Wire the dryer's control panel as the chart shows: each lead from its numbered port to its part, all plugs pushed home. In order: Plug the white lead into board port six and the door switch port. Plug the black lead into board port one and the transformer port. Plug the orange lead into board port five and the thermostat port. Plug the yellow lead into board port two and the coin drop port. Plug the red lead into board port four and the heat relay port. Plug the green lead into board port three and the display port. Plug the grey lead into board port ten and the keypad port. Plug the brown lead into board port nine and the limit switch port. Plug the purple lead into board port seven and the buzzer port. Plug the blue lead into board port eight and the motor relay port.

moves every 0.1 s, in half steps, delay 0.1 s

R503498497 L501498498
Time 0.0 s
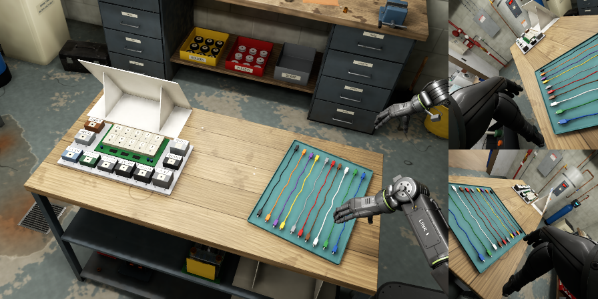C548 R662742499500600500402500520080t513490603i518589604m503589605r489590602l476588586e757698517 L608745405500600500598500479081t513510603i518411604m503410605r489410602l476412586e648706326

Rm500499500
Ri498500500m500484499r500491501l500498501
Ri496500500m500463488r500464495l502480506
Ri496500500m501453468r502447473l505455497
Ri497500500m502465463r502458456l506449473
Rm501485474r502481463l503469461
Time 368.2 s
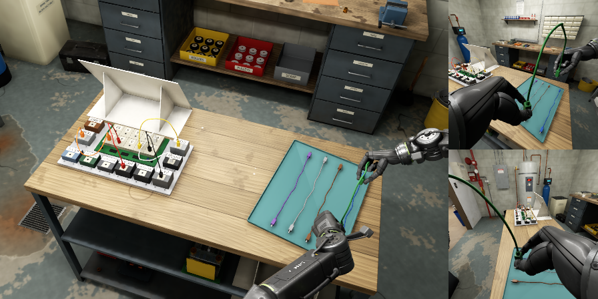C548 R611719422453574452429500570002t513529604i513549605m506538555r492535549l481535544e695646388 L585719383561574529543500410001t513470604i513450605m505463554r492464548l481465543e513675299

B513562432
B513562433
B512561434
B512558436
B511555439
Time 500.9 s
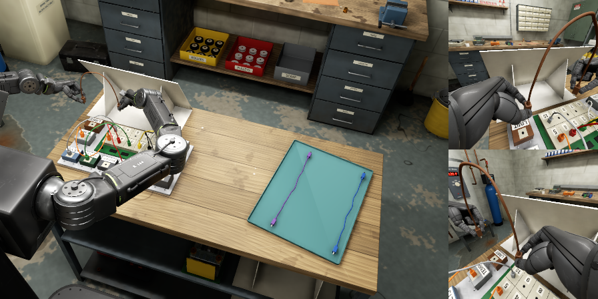C548 R414754529433574497495500600001t513530604i513550606m505538553r491536547l482535543e471716437 L376754537564574480470500405001t513470604i514451605m506462553r492464547l482465543e283705478

R500514500 L502512499
R500514500 L502512499t503488496
R502514499 L502512499
R500514500 L500512500
R499514498 L500512500
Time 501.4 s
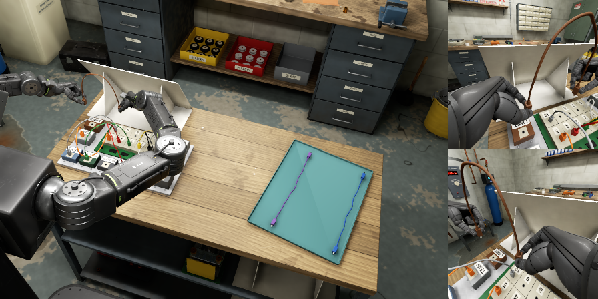C548 R414757530433574497495500600001t513530604i513550606m505538553r491536547l482535543e470718437 L376757538564574480470500405001t514470604i514451605m506462553r492464547l482465543e284707478

R499514498 L500514500
R499516498 L502514499e510502505
R502516499e493504506 L502512499501500502500
R502514499e493502506 L502512499
R501512498e493502504 L502512499
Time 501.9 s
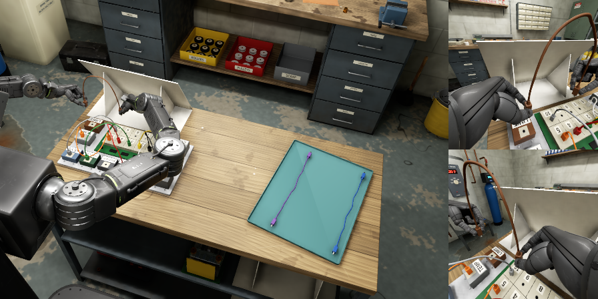C548 R414761530433574497495500600001t513530604i513550606m505538553r491536547l482535543e470720437 L376760538564574480470500405001t514470604i514451605m506462553r492464547l482465543e285708479

R501512498e491508505 L502512499
R501514498 L502512499
R501514498 L502514499
R501514498 L502512499
R499514498 L502512499
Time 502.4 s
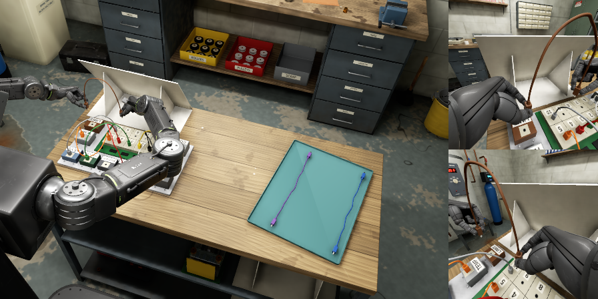C548 R414764530433574497495500600001t513530604i513550606m505538553r491536547l482535543e469721438 L377763539564574480470500405001t514470604i514451605m506462553r492464547l482465543e286708479

R499514498 L502512499
R499512498 L502514499
R501514498 L500514500
R501514498 L500512500
R499514498t502513496 L500512500
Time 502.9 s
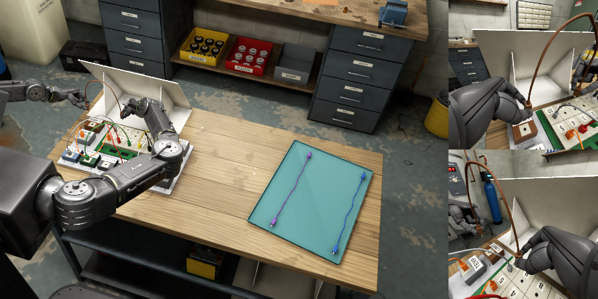C548 R414767530433574497495500600001t513530604i513549606m505538553r491536547l482535543e468723438 L377766539564574480470500405001t514470604i514451605m506462553r492464547l482465543e287710479

R499514496 L502512499
R499514496 L501514498
R499514496 L501514498
R499514496 L501512498
R499514498 L500512500
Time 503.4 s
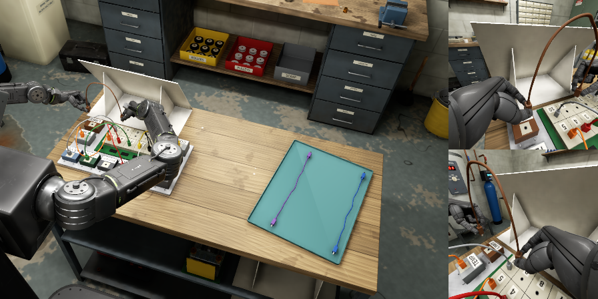C548 R414770530433574497495500600001t513531604i513550606m505538553r491536547l482535543e467725438 L377769540564574480470500405001t514470604i514451605m506462553r492464547l482465543e288712480

R501514498 L500512500t500488496
R501514498 L499514498
R499514496 L501514498
R499514496 L501512496
R499512496 L501512496
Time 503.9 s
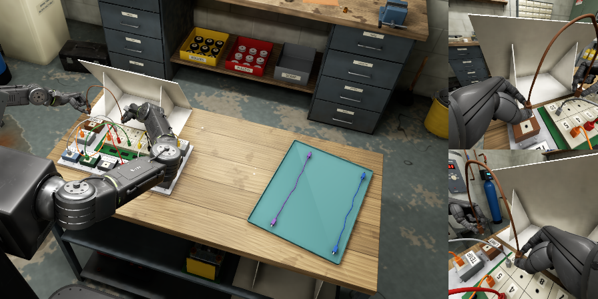C548 R414773530433574497495500600001t513531604i513550606m505538553r491536547l482535543e466727438 L377772540564574480470500405001t513470604i514451605m506462553r492464547l482465543e289714480

R501512498 L501512496
R501512498 L501514498
R501514498 L501512498
R499514496 L501512498
R499514496 L501512496
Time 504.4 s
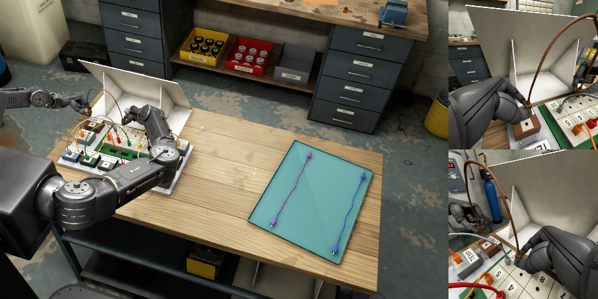C548 R414776531433574497495500600001t513531604i513550606m505538553r491536547l482535543e465729438 L377774540564574480470500405001t513470604i514451605m506462553r492464547l482465543e289716479

R501514496 L501514496
R501514498 L501514496
R501514498 L501512498
R499514498 L501512498
R499514498 L501512496
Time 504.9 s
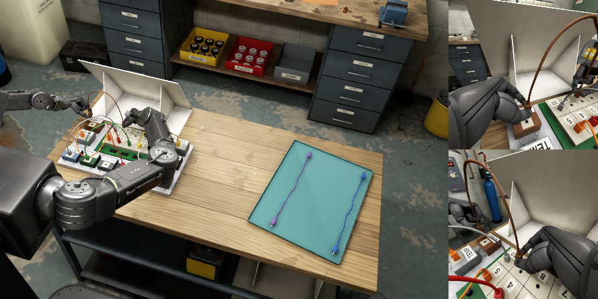C548 R414779531433574497495500600001t513531604i513550606m505538553r491536547l482535543e463731438 L377777540564574480470500405001t513470604i514451605m506462553r492464547l482465543e290718479

R499514496 L501512496t502489496
R499514496 L499512496
R501512496 L499510496
R501508498
hold
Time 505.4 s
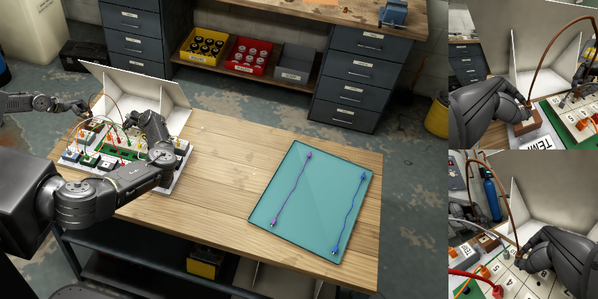C548 R414782531433574497495500600001t513531604i513550606m505538553r491536547l482535543e462733438 L377780540564574480470500405001t513470604i514451605m506462553r492464547l482465543e291720479

L501500496
hold
hold
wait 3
L501502496499500496500
L501506496500500494500
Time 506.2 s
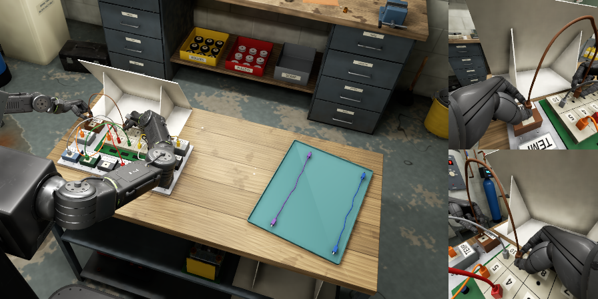C548 R414783531433574497495500600001t513531604i513550606m505538553r491536547l482535543e462733438 L377781540564574480470500405001t513470604i514451605m506462553r492464547l482465543e291721479

L500510494500500492500
L500512494502500491500
L500510494
L500510494501500496500
L501508496
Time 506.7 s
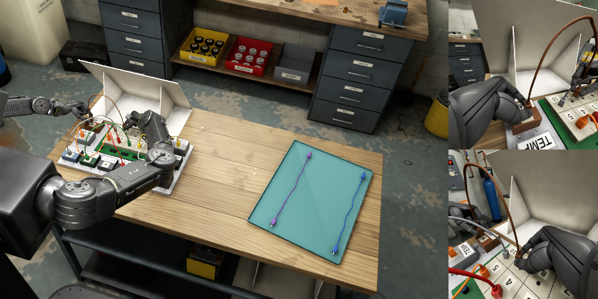C548 R414783531433574497495500600001t513531604i513550606m505538553r491536547l482535543e462733438 L377783540567571480470502405001t513470604i514451605m506462553r492464547l482465543e290725477

L501506498
L501506496
L501506496
L501506496
L501506496
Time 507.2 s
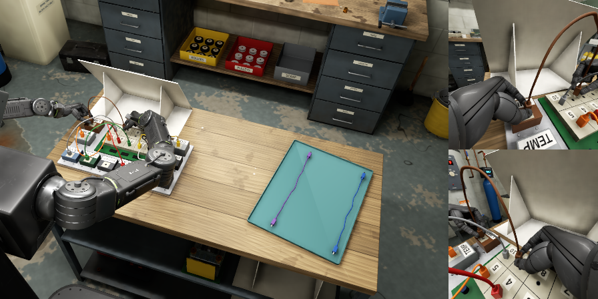C548 R414783531433574497495500600001t513531604i513550606m505538553r491536547l482535543e462733438 L377784540568571480470502405000t513469604i514451605m506462553r492464547l482465543e290728477

hold
Lt502487495i502514494
Lt502484494i502517493
Lt502482493i503519492
L501502496t502479491i504521490
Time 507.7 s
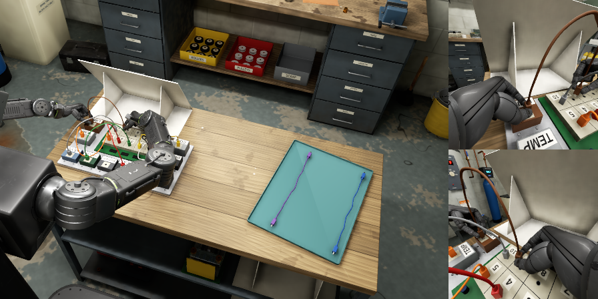C548 R414783531433574497495500600001t513531604i513550606m505538553r491536547l482535543e461733438 L377785540568571480470502405000t514469604i513452605m506462553r492464547l482465543e291728476

Lt503477490i505523489
Lt503476489i505525487
Lt503477489i505524487
L501504496i505524488
L501506496t502478490i504523489
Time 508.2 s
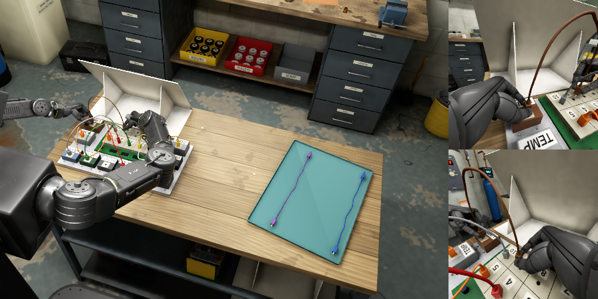C548 R414783531433574497495500600001t513531604i513550606m505538553r491536547l482535543e461733438 L377785540568571480470502405000t514468604i513452605m506462553r492464547l482465543e291728476

hold
L501508496
L501508496t501479491
L501510496
L501512496
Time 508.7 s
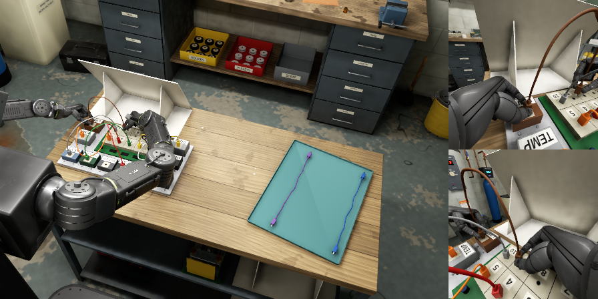C548 R414783530433574497495500600001t513531604i513550606m505538553r491536547l482535543e461733438 L377786540568571480470502405000t514468604i515452605m506462553r492464547l482465543e291729476

R499500498
L502514493
Rt501513495 L502514493
L502516493
L502514493
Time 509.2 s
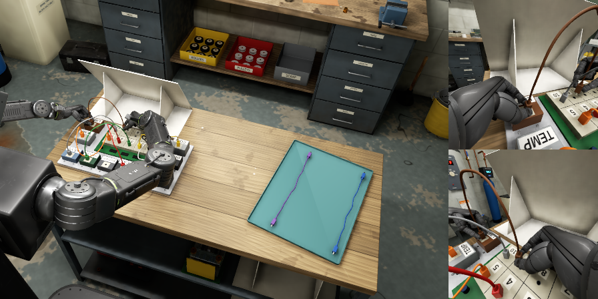C548 R414783531433574497495500600001t513531604i513550606m505538553r491536547l482535543e461733438 L377787539568571480470502405000t514468604i515452605m506462553r492464547l482465543e291730476

L502514493
L503514495
L503514495
hold
hold
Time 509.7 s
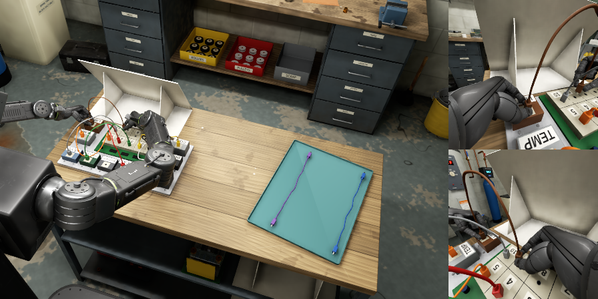C548 R414783530433574497495500600001t513531604i513550606m505538553r491536547l482535543e461733438 L377787540568570481470502405000t515468604i515451605m506462553r492464547l482465543e292731476

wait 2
L502508493
L502506493
L503502495
L503498495
L503494495
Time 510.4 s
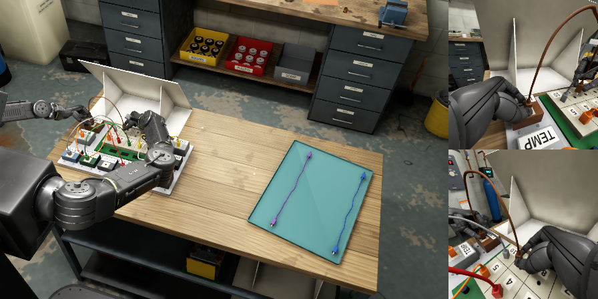C548 R414783531433574497495500600001t513531604i513550606m505538553r491536547l482535543e461733438 L377787540568570480470502405000t515468604i515451605m506462553r492464547l482465543e291731476

L503492495
hold
hold
Lt501487495i502517493r500500499l500499500
Lt501489496i502515494
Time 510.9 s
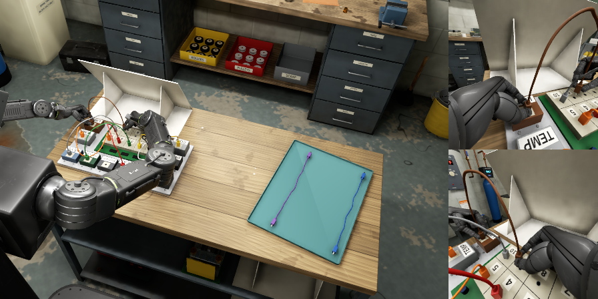C548 R414783531433574497495500600001t513531604i513550606m505538553r491536547l482535543e461733438 L377787540568571480470502405000t513468604i514451605m506462553r492464547l482465543e291729476

Lt501487495i502517493
Lt502484494i503520491
Lt502482492i503522489
Lt503480491i505523488
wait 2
L501494496
L501492496
L501490496
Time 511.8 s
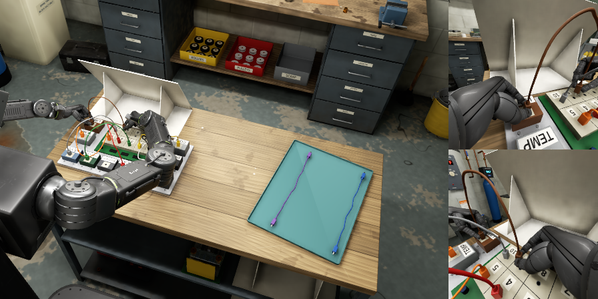C548 R414783531433574497495500600001t513531604i513550606m505538553r491536547l482535543e462733438 L377786540568571480470502405000t513468604i513452605m506462553r492464547l482464543e291729476

hold
hold
hold
hold
hold
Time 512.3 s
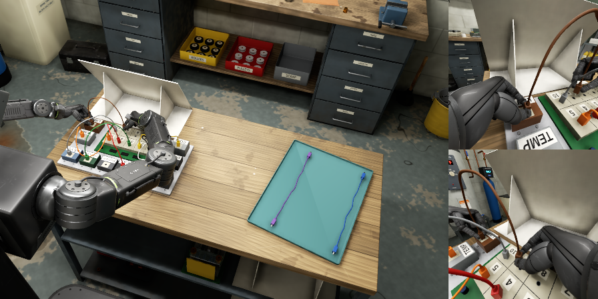C548 R414783531433574497495500600001t513531604i513550606m505538553r491536547l482535543e462733438 L377786539568571480470502405000t512469604i513452605m506462553r492464547l482464543e291729476

hold
R501498496
R505502494503500503500
R506504492506500507500 Lt505479491i504522489
R506508492507500508500
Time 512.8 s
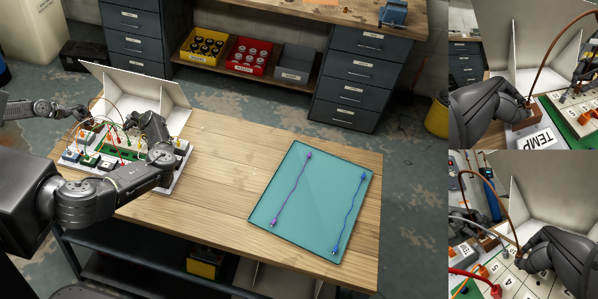C548 R415783531433574497495499600001t513531604i513550606m505538553r491536547l482535543e462733438 L377786539568571480470502405000t511469604i513452605m506462553r492464547l482464543e291729476

R506508492506502507500
R504508493
R502506493
R501504496
R499504496
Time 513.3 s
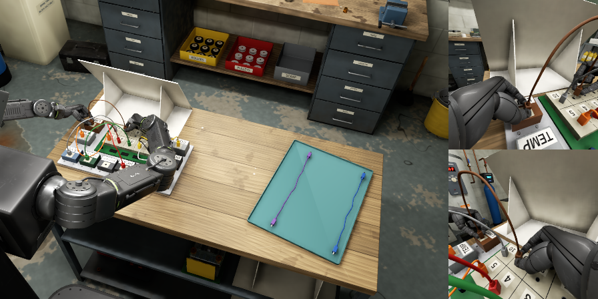C548 R415785530430572500496496600001t513531604i513550606m505538553r491536547l482535543e461737436 L377786539568571480470502405000t512469604i514452605m506462553r492464547l482464543e291729476

R499506496 Lt506479491
R499506496
R501506496
R501504496
Rt500514494i502486495
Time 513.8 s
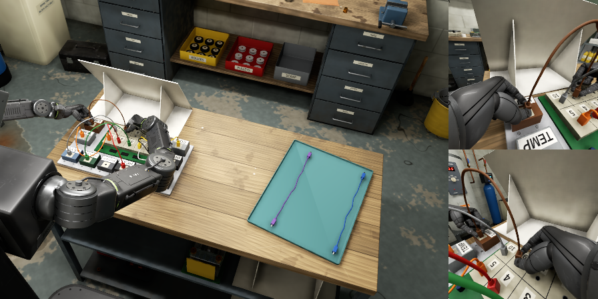C548 R415786530430571500496496600000t514531604i513550606m505538553r491536547l482535543e461737436 L377786539568571480470502405000t512469604i514452605m506462553r492464547l482464543e291729476

Rt500517493i503483494
Rt501519492i504480492
Rt501521491i504478491
Rt502523489i505475489
Rt502525488i505473487
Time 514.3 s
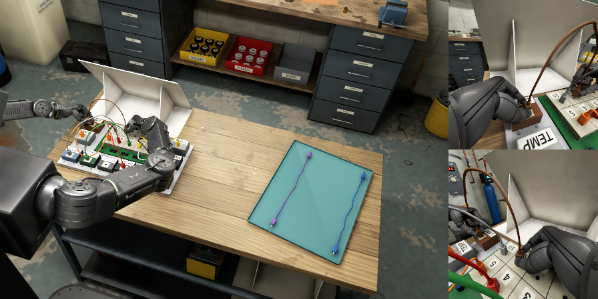C548 R415787530430571500496496600000t514532604i513550606m505538553r491536547l482535543e460738436 L377786539568571480470502405000t512469604i514452605m506462553r492464547l482464543e291729476

Lt507479490
R498504494t502524489i505474488
R498506494
R498508494
R500508494t501523489i505475488
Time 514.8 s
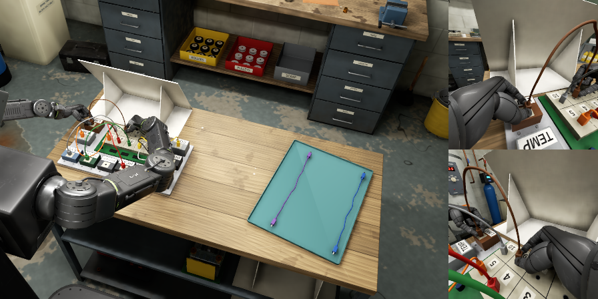C548 R415787530430571500496496600000t514532604i513550606m505538553r491536547l482535543e460738436 L377786539568571480470502405000t513469604i514452605m506462553r492464547l482464543e291729476

R500510494
R500510492
R498512492
R498514492
hold
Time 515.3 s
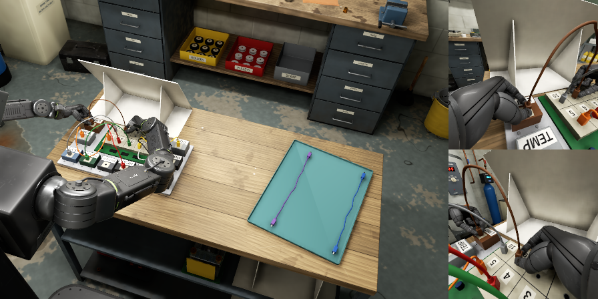C548 R415788530430571501496495600000t514532604i513550606m505538553r491536547l482535543e460738436 L377786539568571480470502405000t513469604i514452605m506462553r492464547l482464543e291729476

R500514494t500522490
R500512494
R500512492
R500514494
R500514494
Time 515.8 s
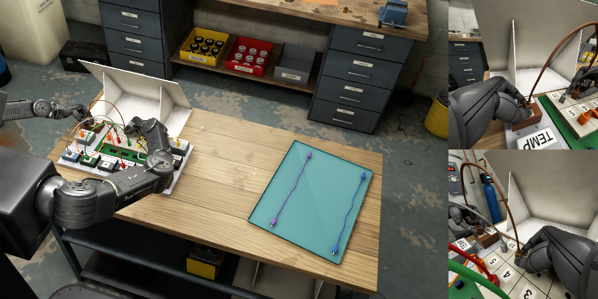C548 R415789530430571501496495600000t514532604i513550606m505538553r491536547l482535543e459739436 L377786539568571480470502405000t513469604i514452605m506462553r492464547l482464543e291729476

hold
hold
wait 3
R500508494
R500504492t498522489
R500500492
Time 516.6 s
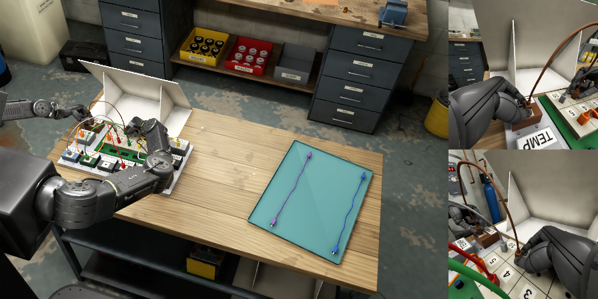C548 R415789530430571501496495600000t515532604i513550606m505538553r491536547l482535543e459739436 L377786539568571480470502405000t513469604i514452605m506462553r492464547l482464543e291729476

R500496494
R500492494
R500490494
hold
hold
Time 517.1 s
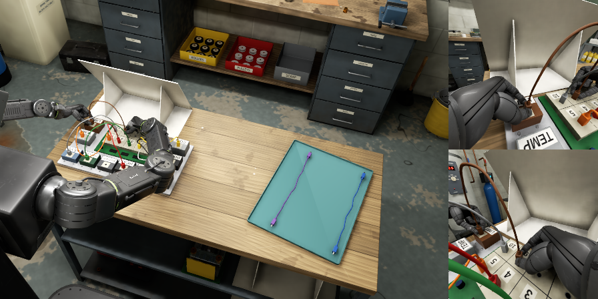C548 R415788530430571500496496600000t512532603i513550606m505538553r491536547l482535543e460739435 L377786540568571480470502405000t513469604i514452605m506462553r492464547l482464543e291729476

hold
hold
hold
hold
Rt503522490
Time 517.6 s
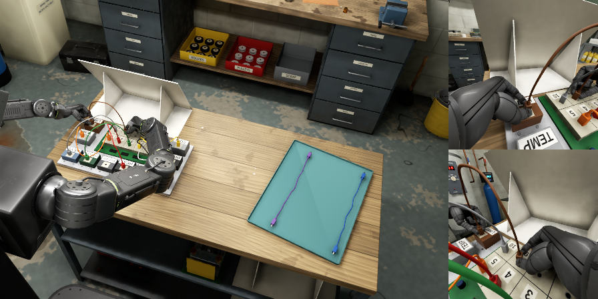C548 R415788530430571500496496600000t511532603i513550606m505538553r491536547l482535543e460738435 L377786540568571480470502405000t514469604i514452605m506462553r492464547l482464543e291729476

hold
Lt507479491
hold
hold
L503496495
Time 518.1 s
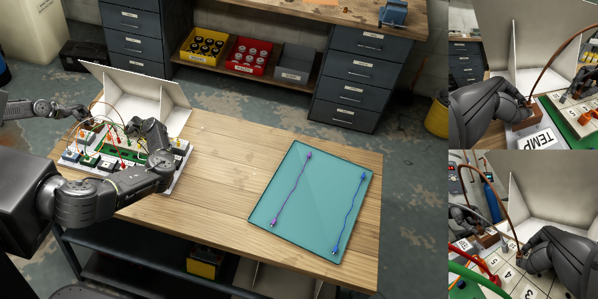C548 R415788530430571500496496600000t511532603i513550606m505538553r491536547l482535543e460738435 L377786540568571480470502405000t514469604i514452605m506462553r492464547l482464543e291729476

Rt505522490
hold
hold
Rt503514495i503484494 Lt503487495i501514494
Rt500502499i500497499 Lt500498499i500502499
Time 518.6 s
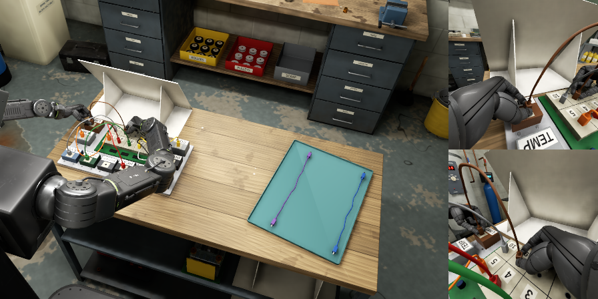C548 R415788530430572500496496600000t511532604i513550606m505538553r491536547l482535543e460738435 L377786540568571480470502405000t515469604i514452605m506462553r492464547l482464543e291729476

Rt500499500i500501500 L500496494t500501500i501499500
Rt500499500i500501500 Lt501501500i501499500
Rt500498500i500501500 Lt501502500i501499500
Rt500498500i500502500 Lt500503500i500499500
Rt501493500i500506499m500499502r500499502l500499502 Lt500508500i500494500m500501503r500501502l500501502
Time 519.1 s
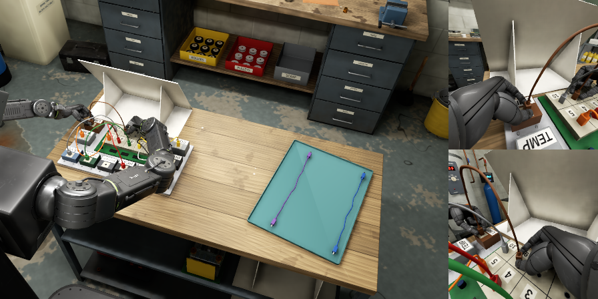C548 R415788530430571500496496600004t511529604i513553606m505538553r491536547l482535543e460738435 L377786539568571480470502405004t514471604i514448606m506462553r492464547l482464543e291729476

Rt501493501m500499503r500498503 Lt499507500i499492499m500502506r500501503
Ri500504499m500499506r500498506l501498504 Li499495499m500502506r500502506l501502505
Rt501497501i500501500m500500505l500499503 Lt499502500i499499500m500500505l500501502
Rt501498500m500500505l500500503 Lm500500504r500500503l501502503
Ri500499500m500500502r500500502l500500502 Lr500500502l500501502
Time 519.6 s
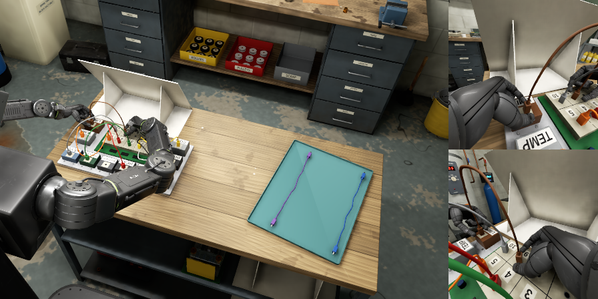C548 R415788530430571500496496600013t512522605i513559605m505537559r491534553l482533547e460738435 L377786539568571480470502405013t513479604i513442605m506464560r492466553l482466547e291729476

R501494498m500500502 L499496498
R503490497m500500502r500500502 L499492496r500500502l500500501
R508482498l500500501 L495484497m500499501l500500501
R510470497 L493474498r500500501l500500501
R513454496 L489464499
R515438493l501499501 L485454500
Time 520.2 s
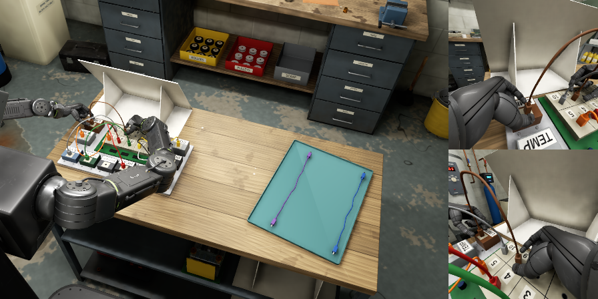C548 R416786530430571500496496600014t512521604i513558605m505537562r491534555l482533549e461737435 L376784539568571480470502405013t513479604i513443605m506463562r492466555l482468549e290728476

R514426490499502498500 L485444498501500502500
R511416486499504496500 L486438496
R507412481498506494500 L487436491501500504500
R503410476498506494500e547430490 L488434487501500504500
R506412471498506492500 L489434484502500506500
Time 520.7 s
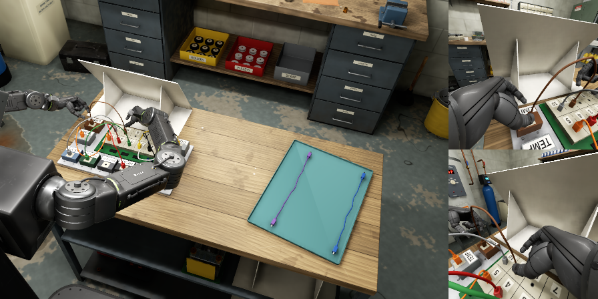C548 R418772528432573501498496600014t512521604i513558605m505537562r491534556l482533550e470729433 L374774540567571480470502405014t513479604i513443605m506463562r492466555l482467550e285721476

R515418466497508490500 L491434484502500506500e481448499
R524424461497510489500 L493436483502500506500
R535430458497512489500 L493434483502500506500
R544436458496514487500 L492434481500500508500
R552442457498514486500 L492434481501500510500
